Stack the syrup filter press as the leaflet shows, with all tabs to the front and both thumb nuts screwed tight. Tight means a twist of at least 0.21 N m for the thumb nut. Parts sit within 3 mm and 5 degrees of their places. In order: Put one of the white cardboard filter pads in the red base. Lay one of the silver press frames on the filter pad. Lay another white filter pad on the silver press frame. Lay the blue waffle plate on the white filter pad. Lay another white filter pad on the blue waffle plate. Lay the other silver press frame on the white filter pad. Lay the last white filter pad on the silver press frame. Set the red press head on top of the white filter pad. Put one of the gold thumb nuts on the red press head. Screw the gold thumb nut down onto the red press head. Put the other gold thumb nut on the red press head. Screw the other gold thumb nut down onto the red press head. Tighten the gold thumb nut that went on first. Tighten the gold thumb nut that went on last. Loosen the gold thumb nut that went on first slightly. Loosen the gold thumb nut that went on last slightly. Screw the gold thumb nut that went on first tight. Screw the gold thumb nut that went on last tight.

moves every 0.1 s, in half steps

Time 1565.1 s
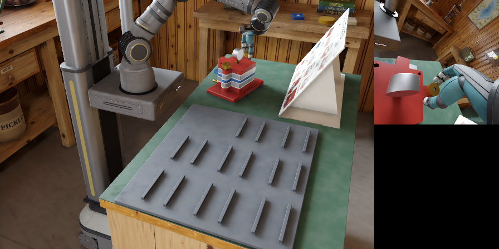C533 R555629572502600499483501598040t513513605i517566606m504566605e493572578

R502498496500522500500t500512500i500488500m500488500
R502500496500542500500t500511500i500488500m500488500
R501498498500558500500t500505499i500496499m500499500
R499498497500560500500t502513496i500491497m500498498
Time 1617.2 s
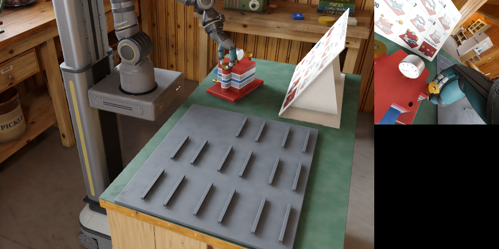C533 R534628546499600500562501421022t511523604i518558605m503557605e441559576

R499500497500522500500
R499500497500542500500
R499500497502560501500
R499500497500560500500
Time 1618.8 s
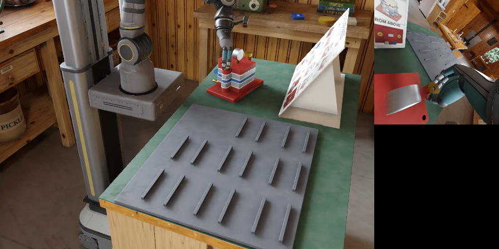C533 R534629546499600501491501400022t511522604i518558605m503556604e458558570

hold
hold
R499500497500522500500
R499500497500544500500
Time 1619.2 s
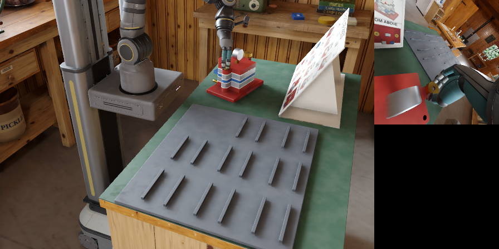C533 R534628546500600501484501401022t511522604i518558605m503556604e459558570

R499500497499560502500
R499500497499560502500
R499500497500544500500
hold
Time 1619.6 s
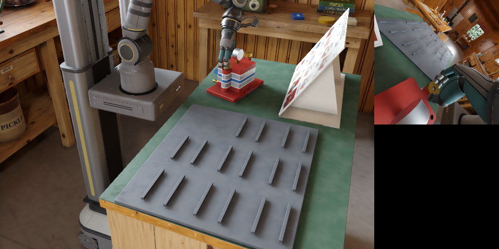C533 R534629546500600501455501411022t510522604i518557605m503557604e468559565

Rt510528489
hold
hold
R499500497502522501500
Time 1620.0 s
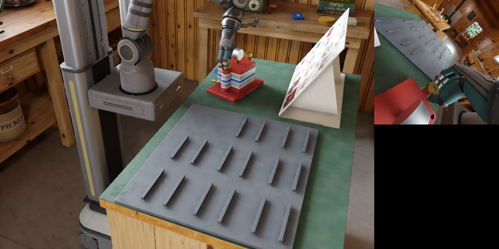C533 R534629546500600501453501412023t511522604i518558605m503556604e468560565

R499500497502540501500
R499500497502538501500
hold
R499500497500508500500
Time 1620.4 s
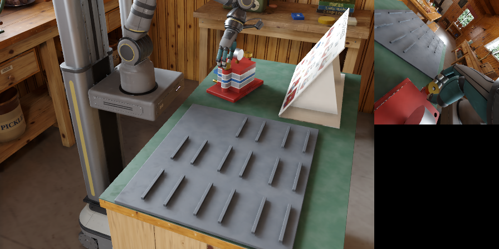C533 R534629546500600501438501421023t511522604i518557605m503557604e472561563

hold
hold
R499500497500524500500
R499500497500542500500
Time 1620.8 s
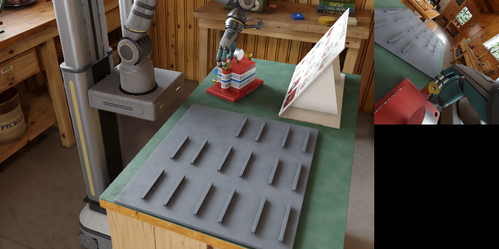C533 R534629546500600501433501425023t510522604i518557605m503557604e473561562

R499500497500540500500
Rt511528489
hold
hold
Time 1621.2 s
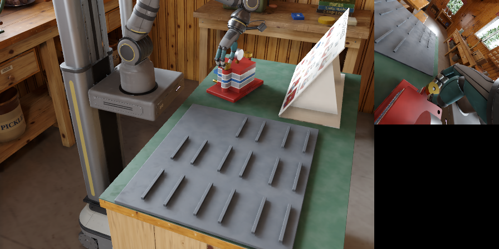C533 R534629546500600501424501435023t509522604i518557605m504557604e476563561

R497500497502524501500
R497500497502540501500t513528489
R497500497502540501500
hold
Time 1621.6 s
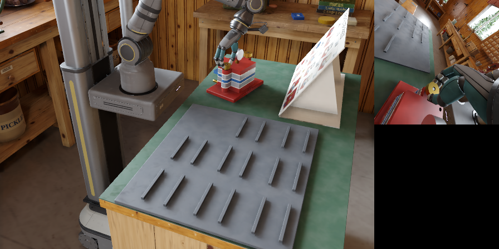C533 R534629546500600502414501449023t509521604i518557605m504557604e479564559

R496500498500510500500
hold
Rt514529488i499482494
Rt511522492i499486496m500494498
Rt504508499i499495499m500498500
Rt500499500i499501500m500501500
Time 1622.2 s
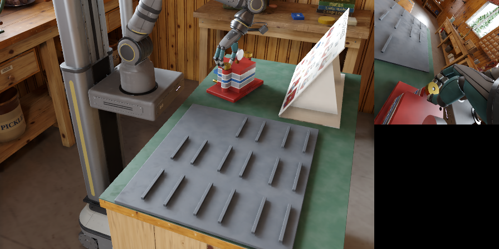C533 R534629546500600501413501451023t509521604i519557605m504557605e479564559

R499500497t500499500i499502500m500502500
Rt501499500i500503500m500502500
Rt501499500i500503500m500503500
Rt501494500i500506500m500506500
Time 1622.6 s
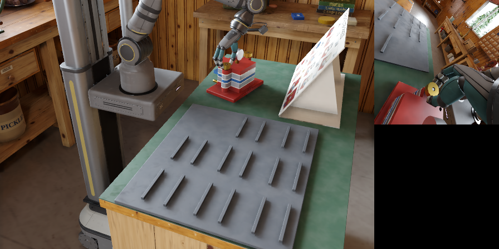C533 R533629546500600501413501451030t509518604i518560605m504559605e479564559

Rt503490499i500509500m500509500
Rt504491500i500506500
Rt503496500
Rt501500500
Rt500502500
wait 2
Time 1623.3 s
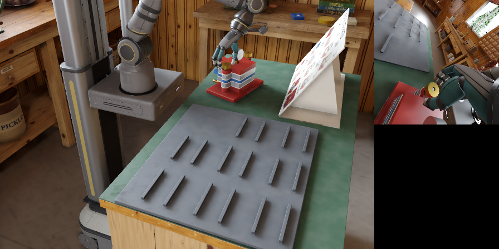C533 R533629545500600501413501451044t512511604i518567605m504568605e479564559

R500500500500488500500
R500500500500474500500
R502500501500456500500
R500498500500442500500
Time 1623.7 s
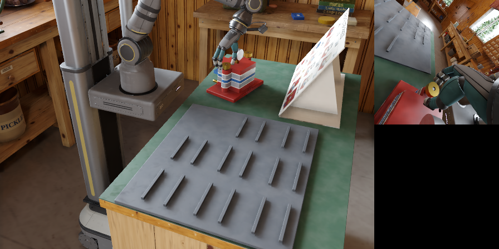C533 R534629546500600501419501441044t512511604i518567605m504568605e478563560

R501498498500432500500
R500498500500430500500
R500496500500430500500
R500496500500430500500
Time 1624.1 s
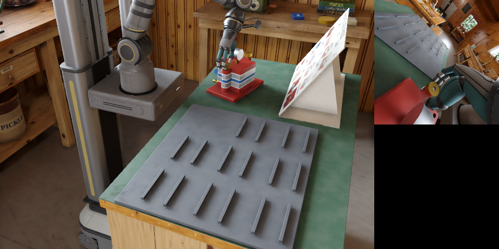C533 R534629546499600501449501414044t512511604i518567605m504568605e470560564

R501498498500430500500
R501498498500430500500
R499500497500430500500
R498498499501428498500
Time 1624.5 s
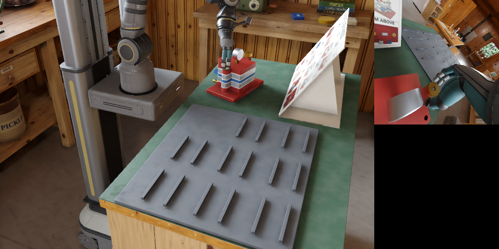C533 R534628546498600501489501401044t512511604i518567605m504568605e460558569

R498498499501428498500
R498498499500432500500
R499500497500442500500
R499500497500456500500
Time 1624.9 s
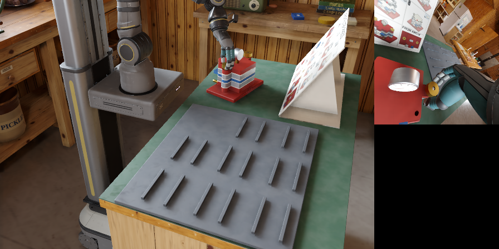C533 R534628546498600500529501404044t512511604i518567605m504568605e449558574

hold
R501500498500496500500
R501500498500510500500
R501500498500518500500
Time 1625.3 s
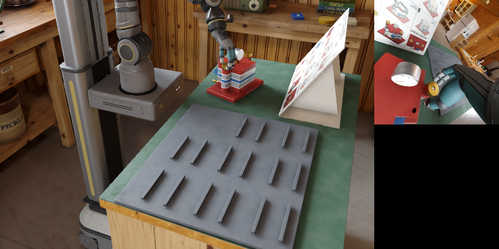C533 R534628546498600500537501407044t512511604i518567605m504568605e446558575

R501500498500514500500
hold
hold
hold
R501502498
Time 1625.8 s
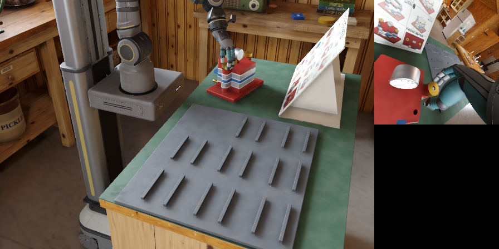C533 R534628546498600500531501405044t512511604i518567605m504568605e448558575

R503504497
hold
hold
hold
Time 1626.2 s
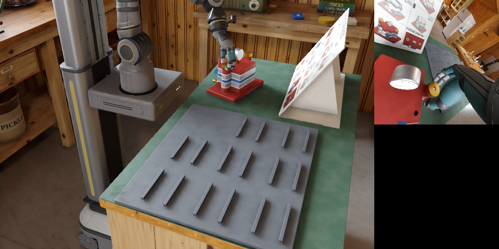C533 R534629546499600500531501405044t512511604i518567605m504568605e448558575

hold
Rt500506500i499495500m500495500
Rt500511500i499489500m500489500
Rt500512500i500488500m500489500
Rt500510500i500490500m500489500
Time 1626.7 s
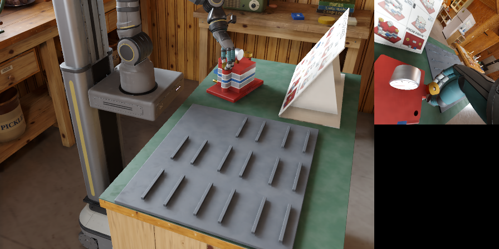C533 R534629546499600500531501405026t512520604i518559605m504559605e448558574

Rt501500500i500499500m500502500
Rt501511497i499493498m500500499
R502500501t502522492i499487495m500496497
Rt503526490i499483494m500493497
R501498498500512500500t503527490i500481493m500491497
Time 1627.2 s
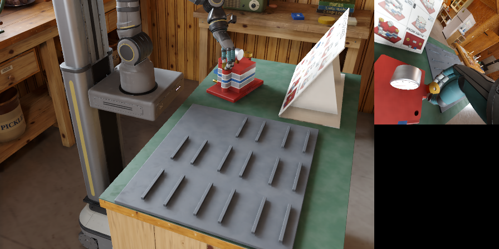C533 R534629546498600500531501405024t512522604i517559605m503559604e449558574

R502498496500532500500i500480493m500490497
R502498496500540500500
R501498498500530500500i498481494
hold
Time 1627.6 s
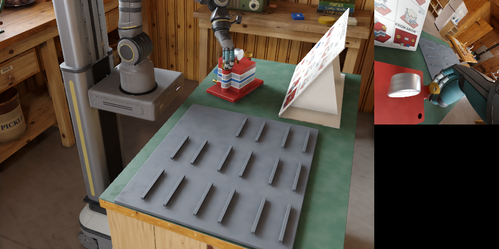C533 R535629546499600501516501401023t510522604i520557605m503558604e453558572

hold
Rt507524492i498483495m501493498
Rt507525491i498482494
R501500498500510500500t508527490i498481494m501492498
R501500498500526500500
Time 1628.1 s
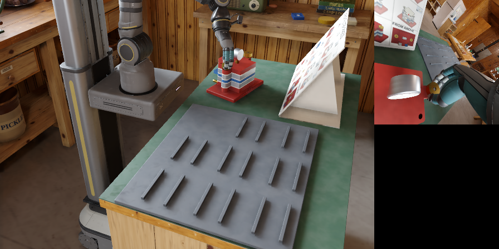C533 R534629546499600500511501401023t510522604i518558605m503558605e454558572

R501500498500532500500
R501500498500524500500
hold
Rt512527490m500491497
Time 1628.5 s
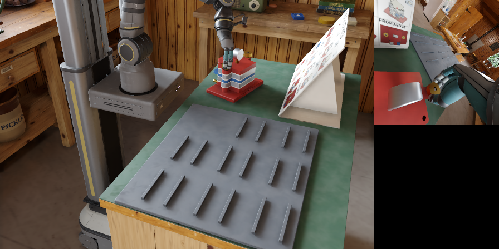C533 R535629546499600500498500400022t507522604i518557605m503558605e458558570

R499500497502502501500
hold
Rt513527489
hold
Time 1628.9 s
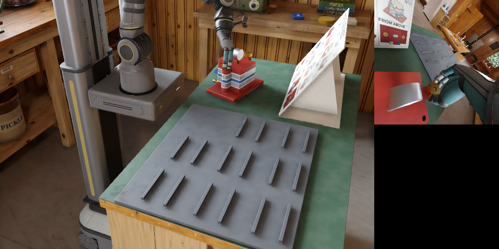C533 R535629546499600501497501400022t507522604i518557605m503557605e458558570

R500500500500510500500
R500502500500522500500t514527489
R501502498500526500500
R501502498500520500500
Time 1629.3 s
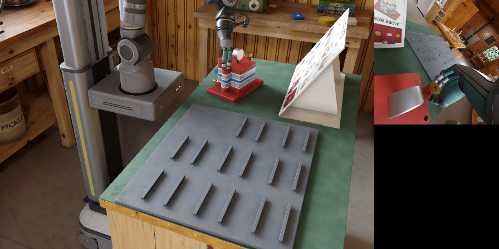C533 R535629546499600501488501401022t507523603i518557605m503557605e460558569

hold
Rt516527489i499482493
hold
hold
R503502499502514501500t517527488i498482493
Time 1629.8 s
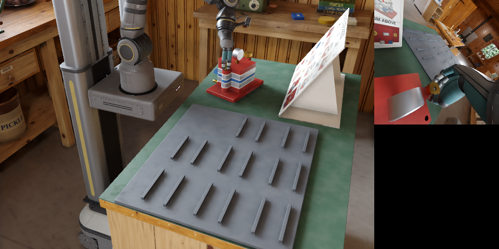C533 R534629546499600501485500401021t507523603i519557605m503557605e461558569

R503502499502524501500
R503502499500522500500
R503502499500514500500t518527488i498481493
hold
